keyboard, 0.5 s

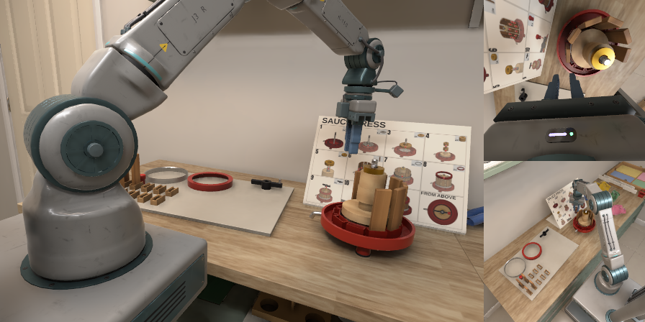R 284 136 717, 0 100 1, 1 1 -100, 20. Base. Camera 344, 1 24 97, 100 -4 0

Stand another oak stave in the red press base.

> a109 r27 w37 q12 z4
